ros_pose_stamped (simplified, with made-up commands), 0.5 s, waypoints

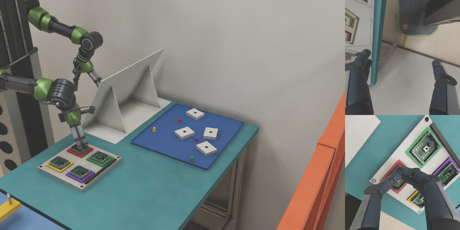R 251 -140 916, 24 -3 -97, 52 -84 15, 3, tips 0 -11 145, 12 8 146, -12 12 147. L 99 220 945, 12 -1 -99, -99 9 -12, 126, tips 0 75 145, 12 -74 147, -12 -74 147. Base. Camera 872 -1138 1695, -23 83 -50, 96 27 1
right_pose: {position: {x: 0.2506, y: -0.1396, z: 0.9161}, orientation: {x: 0.953, y: 0.278, z: 0.114, w: 0.048}}
right_gripper: {position: 0.0034}
right_thumb: {thumb_x: 0.0000, thumb_y: -0.0105, thumb_z: 0.1454}
right_index: {index_x: 0.0115, index_y: 0.0085, index_z: 0.1460}
right_middle: {middle_x: -0.0115, middle_y: 0.0115, middle_z: 0.1472}
left_pose: {position: {x: 0.0989, y: 0.2197, z: 0.9450}, orientation: {x: -0.674, y: 0.736, z: -0.046, w: 0.042}}
left_gripper: {position: 0.1261}
left_thumb: {thumb_x: 0.0000, thumb_y: 0.0752, thumb_z: 0.1454}
left_index: {index_x: 0.0115, index_y: -0.0741, index_z: 0.1465}
left_middle: {middle_x: -0.0115, middle_y: -0.0741, middle_z: 0.1465}
base: {forward: 0.0000, left: 0.0000, turn_left: 0.000}

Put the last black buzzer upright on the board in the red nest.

right_pose: {position: {x: 0.2925, y: -0.1454, z: 0.9423}, orientation: {x: 0.930, y: 0.316, z: 0.180, w: 0.047}}
right_gripper: {position: 0.0000}
right_thumb: {thumb_x: 0.0000, thumb_y: -0.0075, thumb_z: 0.1442}
right_index: {index_x: 0.0115, index_y: 0.0081, index_z: 0.1458}
right_middle: {middle_x: -0.0115, middle_y: 0.0072, middle_z: 0.1456}
left_pose: {position: {x: 0.0988, y: 0.2197, z: 0.9450}, orientation: {x: -0.674, y: 0.736, z: -0.045, w: 0.042}}
base: {forward: 0.0000, left: 0.0001, turn_left: 0.000}
